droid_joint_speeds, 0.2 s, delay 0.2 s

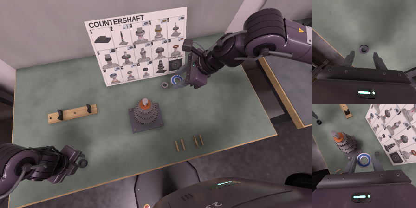R joints 90 52 -84 119 -65 1 -88, 466 -67 1084, 21 45 -87, 91 -42 0, 46. L joints 110 96 -133 126 -72 -15 -14, 290 374 915, 0 -1 -100, 73 -68 0, 57. Torso joints 805. Base. Camera 222 103 1577, 33 -13 -94, -26 -96 5

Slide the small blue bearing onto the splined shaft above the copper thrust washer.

[0.08, -0.46, 0.06, -0.01, -0.10, -0.09, 0.35, 0.67, 0.00, 0.00, 0.00, 0.00, 0.00, 0.00, 0.00, 0.48, 0.000, 0.000, 0.000, 0.00]
